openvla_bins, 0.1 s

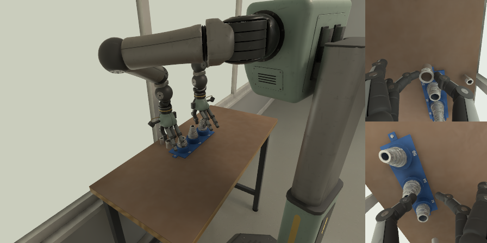R 97 9 1135, 6 90 43, 63 30 -72, 38, tips 0 -29 145, 23 101 131, 0 27 147, -23 101 131. L -67 89 998, 6 91 42, -64 -29 71, 26, tips 0 24 145, 23 -85 142, 0 -20 146, -23 -80 144. Base. Camera 645, -5 -90 -44

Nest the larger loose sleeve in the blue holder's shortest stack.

144 137 122 128 128 128 77 128 128 128 128 129 128 128 128 128 128 128 128 138 118 140 128 128 128 23 128 128 128 128 129 129 128 128 128 128 128 128 128 128 128
